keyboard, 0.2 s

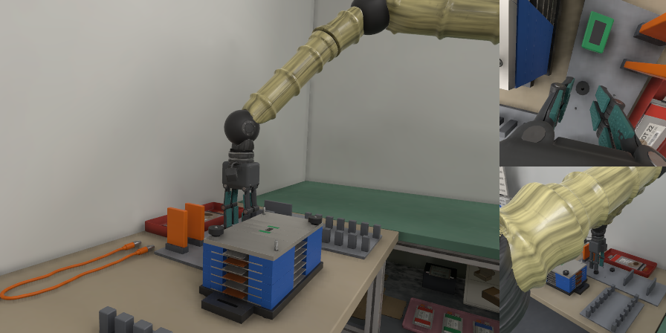R -18 241 825, 1 100 0, -84 1 54, 40. Base. Camera 1130, 0 13 99, 100 -3 0

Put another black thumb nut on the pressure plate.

> a1 f5
